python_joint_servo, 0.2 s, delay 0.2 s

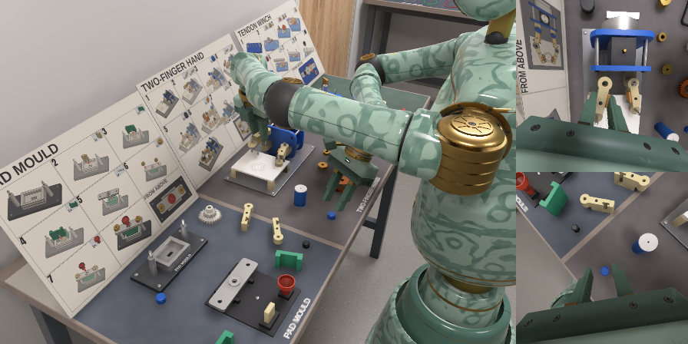R joints 79 9 -96 123 -162 94 27, 324 90 853, 21 38 -90, 87 -49 0, 34. L joints 100 -1 -104 51 -96 86 -79, 591 -31 890, -5 -20 -98, -98 21 0, 19. Torso joints 272. Base. Camera 70 906 1539, 40 -71 -58, -87 -49 0
right.servo_j([1.376, 0.157, -1.674, 2.148, -2.825, 1.645, 0.467])
right.gripper.move(0.034)
left.servo_j([1.753, -0.010, -1.817, 0.882, -1.676, 1.498, -1.381])
left.gripper.move(0.019)
torso.move(0.272)
base.move(0.000, 0.000, 0.000)

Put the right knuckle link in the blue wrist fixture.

left.servo_j([1.735, 0.003, -1.819, 0.895, -1.685, 1.467, -1.370])
left.gripper.move(0.000)
